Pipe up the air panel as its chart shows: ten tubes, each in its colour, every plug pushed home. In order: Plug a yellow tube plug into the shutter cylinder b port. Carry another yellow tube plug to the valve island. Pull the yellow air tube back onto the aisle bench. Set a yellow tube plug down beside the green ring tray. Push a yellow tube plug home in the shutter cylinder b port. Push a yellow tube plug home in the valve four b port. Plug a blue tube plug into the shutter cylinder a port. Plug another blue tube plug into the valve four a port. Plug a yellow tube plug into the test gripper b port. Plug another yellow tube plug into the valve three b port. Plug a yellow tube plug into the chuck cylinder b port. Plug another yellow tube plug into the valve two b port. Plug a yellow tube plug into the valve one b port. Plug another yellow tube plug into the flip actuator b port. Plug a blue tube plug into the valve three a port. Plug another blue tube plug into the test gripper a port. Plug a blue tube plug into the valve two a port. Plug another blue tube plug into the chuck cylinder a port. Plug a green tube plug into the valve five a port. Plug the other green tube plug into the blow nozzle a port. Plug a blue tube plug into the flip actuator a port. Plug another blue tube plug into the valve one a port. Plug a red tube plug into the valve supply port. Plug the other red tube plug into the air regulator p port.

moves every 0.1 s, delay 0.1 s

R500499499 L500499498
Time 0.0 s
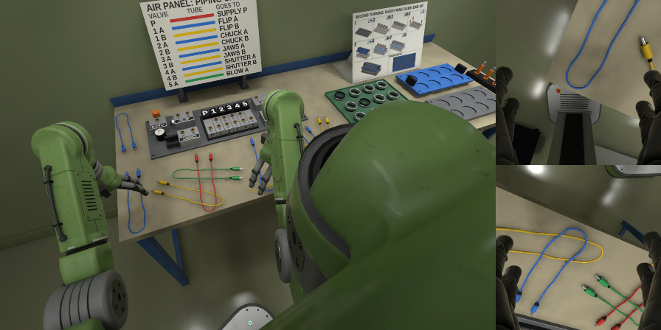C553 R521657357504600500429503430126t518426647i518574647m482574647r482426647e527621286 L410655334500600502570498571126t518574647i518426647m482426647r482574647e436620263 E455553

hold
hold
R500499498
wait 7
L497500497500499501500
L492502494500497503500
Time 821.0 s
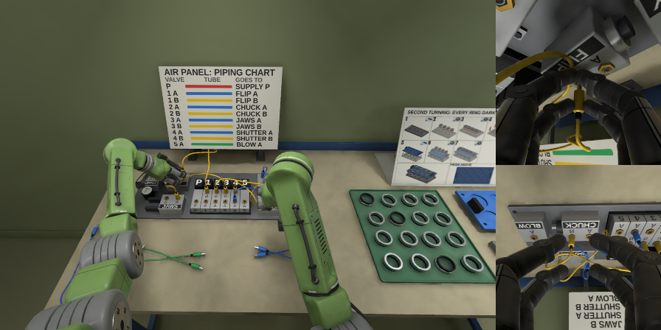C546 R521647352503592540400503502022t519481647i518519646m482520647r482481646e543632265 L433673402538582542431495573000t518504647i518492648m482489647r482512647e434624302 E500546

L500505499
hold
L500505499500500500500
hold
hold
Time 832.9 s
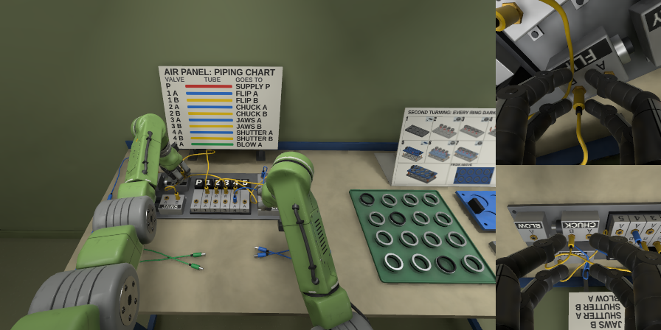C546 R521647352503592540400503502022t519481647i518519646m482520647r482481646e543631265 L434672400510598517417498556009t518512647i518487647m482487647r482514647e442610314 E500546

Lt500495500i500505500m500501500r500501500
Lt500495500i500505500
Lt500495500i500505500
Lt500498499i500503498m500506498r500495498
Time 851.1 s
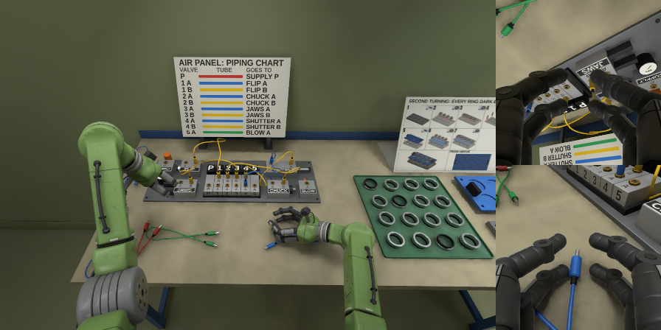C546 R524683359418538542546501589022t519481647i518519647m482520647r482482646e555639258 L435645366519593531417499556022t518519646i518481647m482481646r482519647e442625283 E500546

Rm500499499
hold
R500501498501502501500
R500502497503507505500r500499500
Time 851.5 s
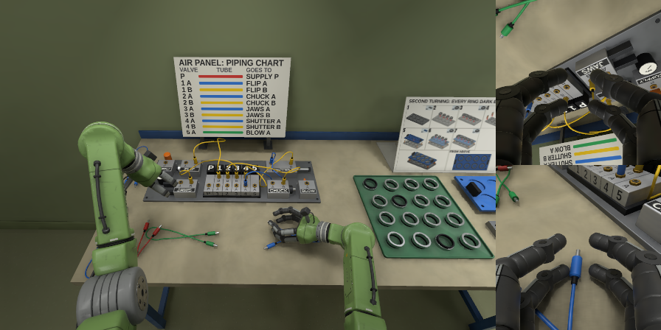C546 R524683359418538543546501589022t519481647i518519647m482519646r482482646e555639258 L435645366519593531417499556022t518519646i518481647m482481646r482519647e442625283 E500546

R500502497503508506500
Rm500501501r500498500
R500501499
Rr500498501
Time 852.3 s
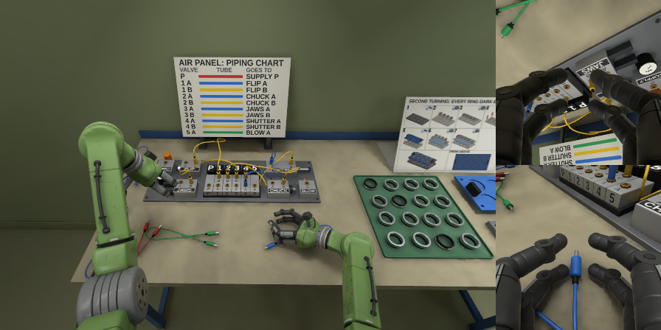C546 R525683359419531550553501585017t519483647i518517647m482517647r482482647e554640254 L435645366519593531417499556022t518519646i518481647m482481646r482519647e442625283 E500546

Rt500505500i500494500m500493499r500506500
Rt500505500i500494500r500505500
Rt500505500i500494500m500493500r500506500
Rt500505500i500494500m500499500r500501500
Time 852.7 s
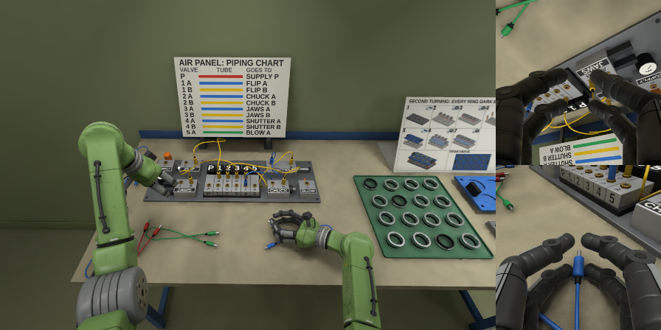C546 R525683359419531550553501585004t519490647i518510647m482513647r482486647e554640254 L435645366519593531417499556022t518519646i518481647m482481646r482519647e442625283 E500546

Ri500497500m500497499r500503499
Rt500503498i500495497m500492496r500508496
Rt500503497i500494496m500491496r500509496
Rt500503498
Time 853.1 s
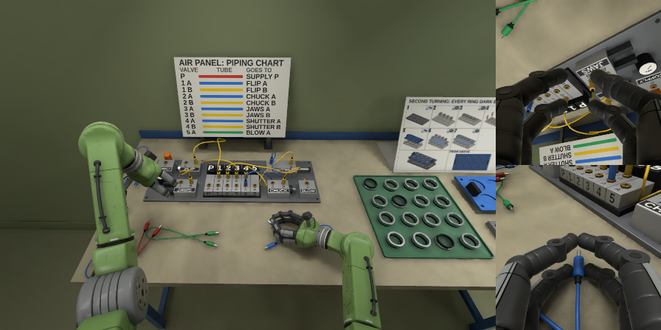C546 R525683359419531550553501585000t519493646i518506646m482512647r482487647e554640254 L435645366519593531417499556022t518519646i518481647m482481646r482519647e442625283 E500546

hold
hold
hold
hold
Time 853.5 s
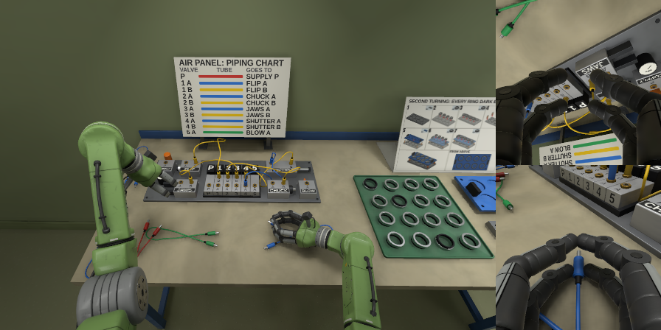C546 R525683359419531550553501585000t519493646i518506646m482512647r482488647e554640254 L435645366519593531417499556022t518519646i518481647m482481646r482519647e442625283 E500546

hold
hold
R500500498
hold
R500498499
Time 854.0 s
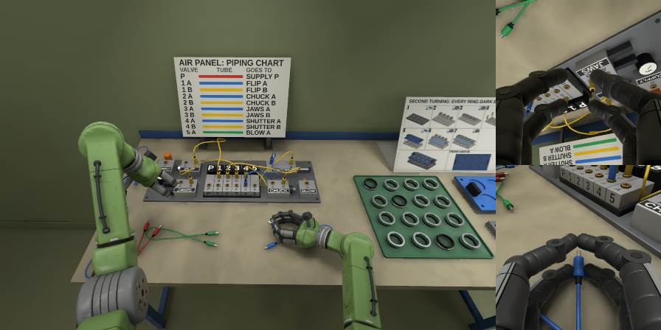C546 R525683359419531550553501585000t519493646i518506646m482512647r482488647e554640254 L435645366519593531417499556022t518519646i518481647m482481646r482519647e442625283 E500546

R500497499
R500496499
R501495499501500501500
R501493500
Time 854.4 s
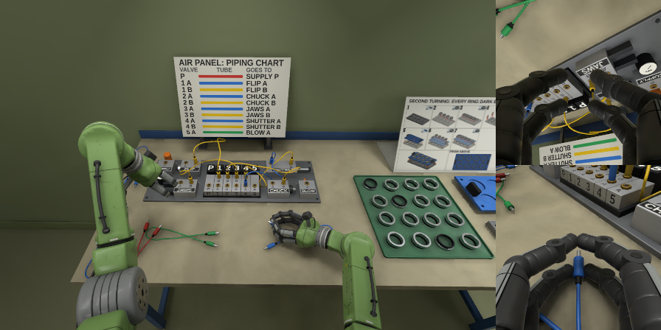C546 R524682358419531550553501585000t519493646i518506646m482512647r482488647e554640253 L435645366519593531417499556022t518519646i518481647m482481646r482519647e442625283 E500546

R500491500501500501500
R500487499501499501500
R500484499501499502500
R501480499502499503500
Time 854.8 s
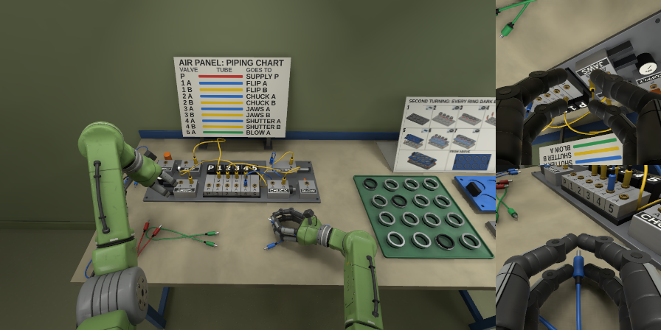C546 R525678358418530550552501585000t519493646i518506646m482512647r482488647e554640253 L435645366519593531417499556022t518519646i518481647m482481646r482519647e442625283 E500546

R500477499503499504500
R499475500503498505500 L502500498
R498473500504497505500 L505502498500501500500
R498470501505497506500 L506503497
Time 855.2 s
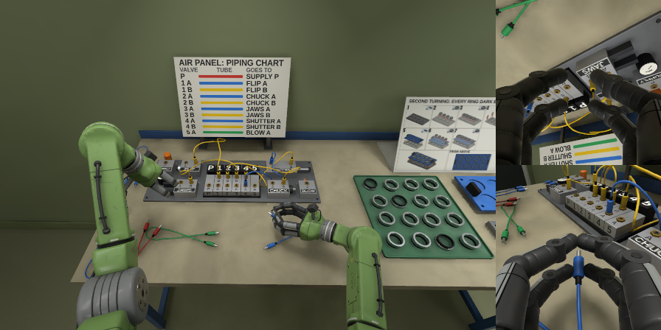C546 R524668359416523549551501586000t519493646i518506646m482512647r482488647e554639253 L436646366519593531417499556022t518519646i518481647m482481646r482519647e442625283 E500546

R498469501505497507500 L506503497500501500500
R497467502505496509500 L506503497500501500500
R497465502506496510500 L508504496499502500500
R496465502507496510500 L509505495
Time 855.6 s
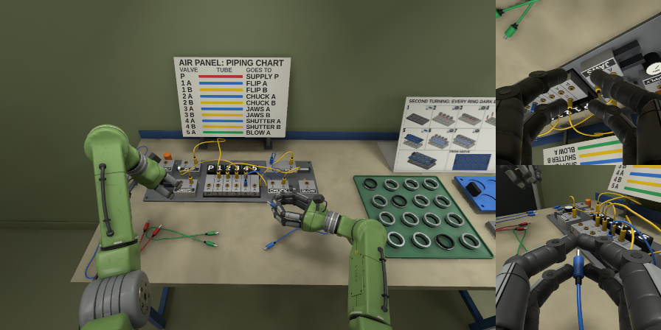C546 R523654359412510546546500589000t519493646i518506646m482512647r482488647e555638254 L438647365520593530418499557022t518519646i518481647m482481646r482519647e443626282 E500546

R495463503507495510500 L510505495500502500500
R493462503507495511500 L510505495500502501500
R493461504507495512500 L510506495500502501500
R493460503507496512500 L510507495500502500500
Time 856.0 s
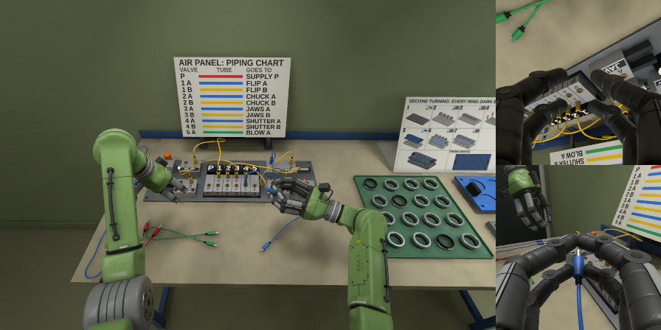C546 R521638361409493541541498591000t519493646i518506646m482512647r482488647e556637258 L442649364520594529420498560022t518519646i518481647m482481646r482519647e445627280 E500546

R493459503506496511500 L511506496
R492459503506497511500 L510505496500502500500
R492459504506497511500 L510505495
R491461503506497512500 L510505495499502500500
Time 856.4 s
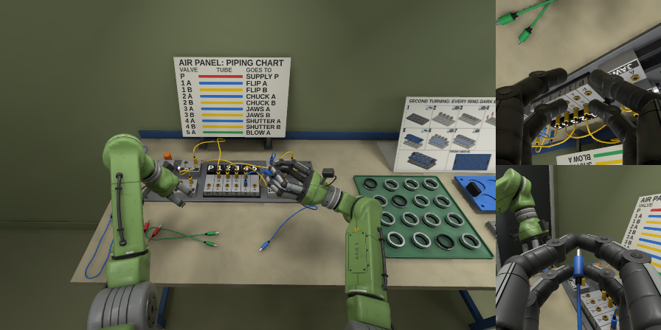C546 R517618363410473534536495593000t519493646i518506646m482512647r482488647e556635264 L447653362520594528421498562022t518519646i518481647m482481646r482519647e447630278 E500546

R491461503505497512500 L510505495
R490463503505497511500 L510505496500502500500
R490463503505497511500 L510505496500502500500
R490464503505498510500 L510506495500502500500
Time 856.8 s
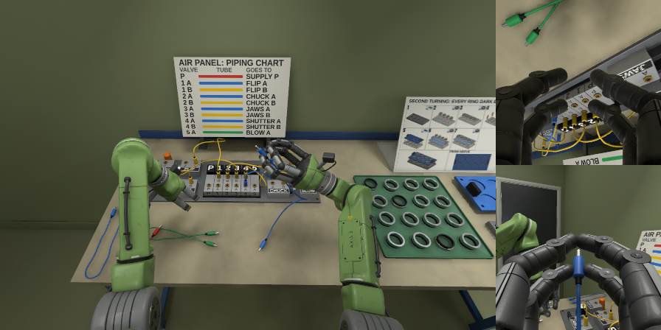C546 R514604364413458528533494594000t519493646i518506646m482512647r482488647e556634267 L451655361521594527423498564022t518519646i518481647m482481646r482519647e448631277 E500546

R490465503504498510500 L509506495500502500500
R491467502504498510500 L509506495500502500500
R491469502504498510500 L510505496500502500500
R491471502504499509500 L510506496500502500500
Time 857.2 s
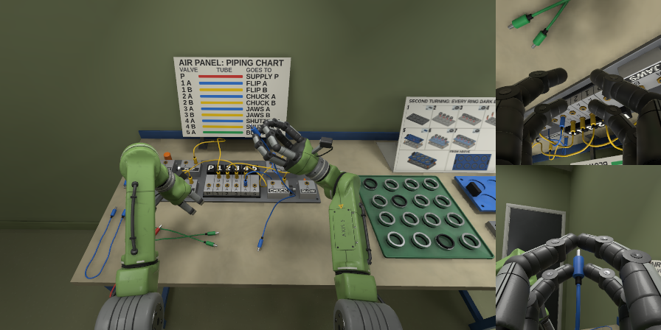C546 R510589365420445522531493595000t519493646i518506646m482512647r482488647e554633272 L455657359521594527425499566022t518519646i518481647m482481646r482519647e449632275 E500546

R491473501503499508500 L510506496
R492476501502499507500 L510505495500502500500
R494479501502499506500 L510505494
R494482500502499506500 L510505495500502500500
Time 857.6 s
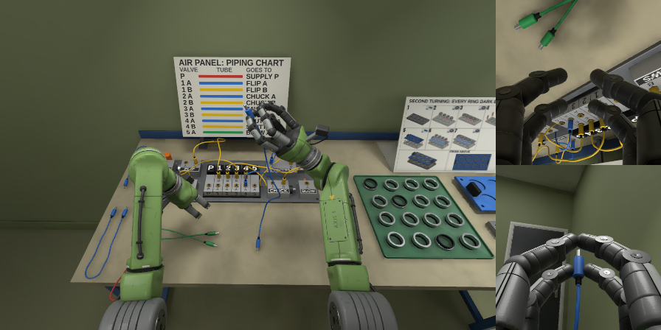C546 R507578366426435518530493595000t519493646i518506646m482512647r482488647e552631275 L459660358522594526426498568022t518519646i518481647m482481646r482519647e451634273 E500546

R495484500502500505500 L511506495
R496488500501500503500 L510506495500502500500
R497491500501500502500 L510506495499502500500
R498494499501500502500 L510505496499502500500
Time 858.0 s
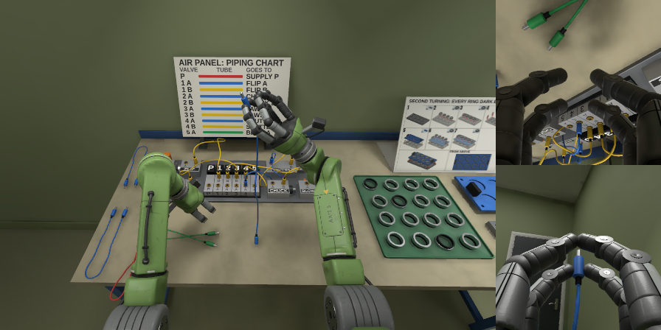C546 R505572367430431516529492595000t519493646i518506646m482512647r482488647e551630278 L463663356522594525428498569022t518519646i518481647m482481646r482519647e452635271 E500546

R499496499 L510505496500502500500
R499497499500500501500 L509505495
R499496498 L509505495500501500500
R499497498 L508504496500502500500
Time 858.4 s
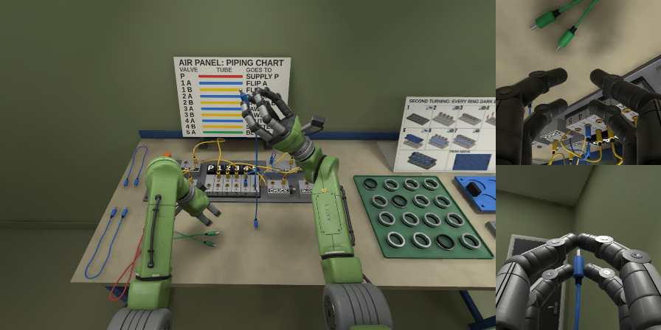C546 R504571367431429516530492595000t519493646i518506646m482512647r482488647e550630279 L467665355523594524430499571022t518519646i518481647m482481646r482519647e453636270 E500546

R499498499e499496502 L507504497
R500499499500499501500 L506503497500501500500
R500498498 L505502497
L505502497500501500500
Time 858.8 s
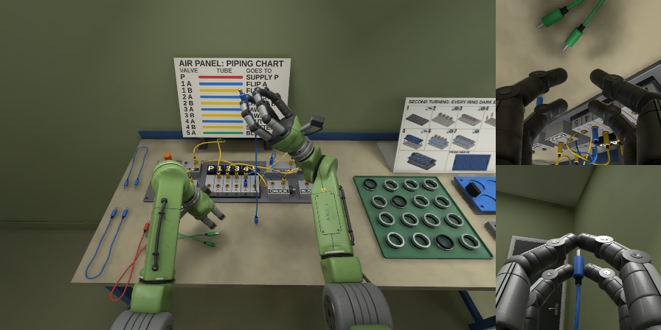C546 R504571367432429515529493595000t519493646i518506646m482512647r482488647e550629279 L470668354523594523431499572022t518519646i518481647m482481646r482519647e454637269 E500546

L504502498
L502501498
hold
hold
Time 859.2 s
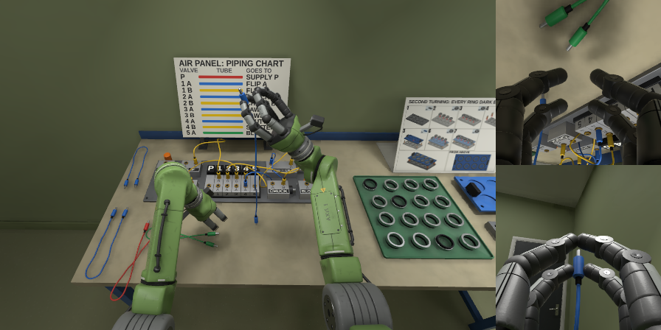C546 R504570367432429515529493595000t519493646i518506646m482512647r482488647e550629279 L471668354523594523432499573022t518519646i518481647m482481646r482519647e454638268 E500546

L500500499
hold
hold
hold
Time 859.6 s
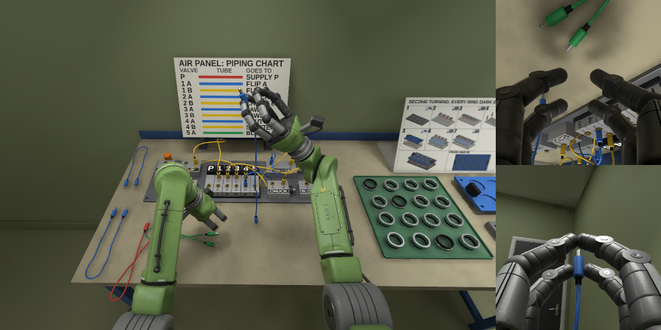C546 R504570367432429515529493595000t519493646i518506646m482512647r482488647e550629279 L471669354523594523432499573022t518519646i518481647m482481646r482519647e454638268 E500546

hold
hold
hold
hold
